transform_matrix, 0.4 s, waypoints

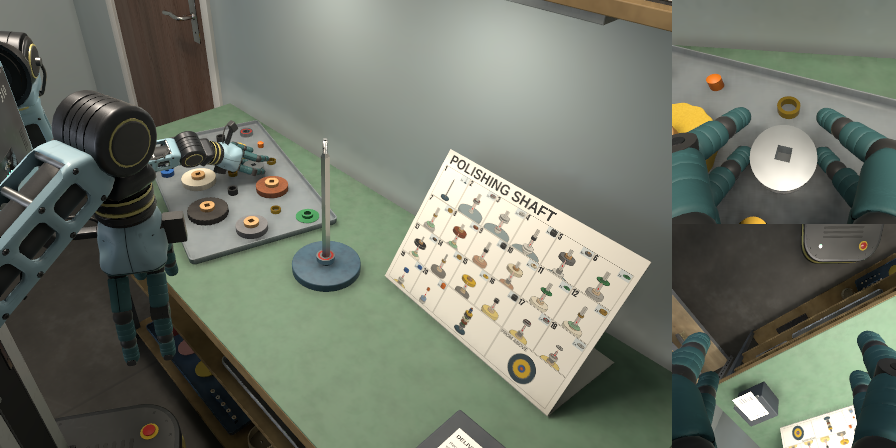R 339 -332 353, 0 0 -100, 0 100 0, 112, tips 19 -66 131, 19 66 131, -19 66 131, -19 -66 131. L 501 523 32, 72 48 -50, 56 -83 0, 51, tips 19 33 131, 19 -34 131, -19 -35 132, -19 34 131. Base. Camera 453 -816 812, 16 78 -60, 98 -20 0
right matrix: -1.000 0.000 -0.002 0.339 0.000 1.000 0.000 -0.332 0.002 0.000 -1.000 0.353; gripper: 0.112; thumb: 0.019 -0.066 0.131; index: 0.019 0.066 0.131; middle: -0.019 0.066 0.131; ring: -0.019 -0.066 0.131
left matrix: 0.413 0.561 0.717 0.501 0.283 -0.827 0.485 0.523 0.866 0.003 -0.500 0.032; gripper: 0.051; thumb: 0.019 0.033 0.131; index: 0.019 -0.034 0.131; middle: -0.019 -0.035 0.132; ring: -0.019 0.034 0.131
base: 0.000 0.000 0.000

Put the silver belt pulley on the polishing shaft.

right matrix: -1.000 0.000 -0.002 0.339 0.000 1.000 0.002 -0.332 0.002 0.002 -1.000 0.353
left matrix: 0.413 0.562 0.717 0.501 0.283 -0.827 0.485 0.523 0.866 0.003 -0.501 0.036; gripper: 0.000; thumb: 0.019 0.019 0.127; index: 0.019 -0.012 0.124; middle: -0.019 -0.011 0.123; ring: -0.019 0.011 0.123
